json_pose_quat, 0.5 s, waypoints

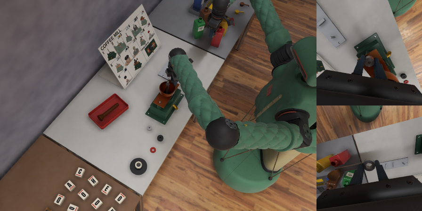R 509 -303 242, 0 0 -100, 38 93 0, 34. L 686 2 142, 0 0 -100, -39 92 0, 26. Camera 691 897 1384, 4 -51 -86, -99 -15 4
{"right": {"position": [0.509, -0.303, 0.242], "rotation": [0.000, -0.191, -0.982, -0.001], "gripper": 0.034}, "left": {"position": [0.686, 0.002, 0.142], "rotation": [0.001, -0.198, 0.980, 0.001], "gripper": 0.026}}

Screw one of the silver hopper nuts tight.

{"right": {"rotation": [0.001, -0.191, -0.982, 0.000], "gripper": 0.000}, "left": {"position": [0.688, 0.002, 0.141], "rotation": [0.001, -0.198, 0.980, 0.002], "gripper": 0.036}}
